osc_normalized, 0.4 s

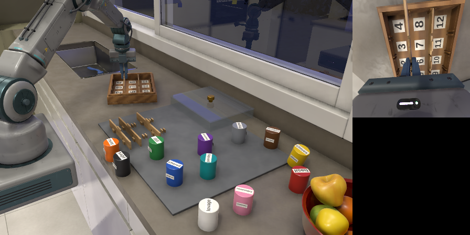R 562 391 79, 2 5 -100, 90 -44 0, 4. Base. Camera 12 -847 563, 49 74 -46, 83 -56 0

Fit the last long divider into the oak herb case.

[-0.010, -0.014, -0.071, 0.000, 0.000, 0.000, 0.99, 0.000, 0.000, 0.000]
